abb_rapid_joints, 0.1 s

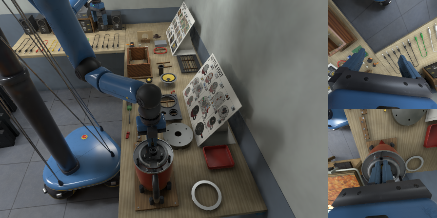R joints 84 17 87 0 -104 40, 128 -673 216, 0 0 -100, 83 -56 0, 9. L joints 12 18 97 0 -114 -3, 520 309 271, 0 0 -100, -16 99 0, 94. Torso joints 827. Base. Camera -157 -1033 841, 49 51 -70, 72 -69 0
T_ROB_R: MoveAbsJ [83.9,17.1,87.5,-0.1,-104.5,40.1], vmax, fine, tool0;
T_ROB_R: g_MoveTo 9.2;
T_ROB_L: MoveAbsJ [12.0,17.7,96.6,0.0,-114.4,-2.8], vmax, fine, tool0;
T_ROB_L: g_MoveTo 94.0;
Set_torso [827.3];
Set_base [0.0,0.0,0.0];

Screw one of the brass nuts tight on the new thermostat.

T_ROB_R: MoveAbsJ [83.7,17.6,86.9,-0.2,-104.4,67.4], vmax, fine, tool0;
T_ROB_R: g_MoveTo 0.2;
Set_base [0.0,-0.1,0.0];
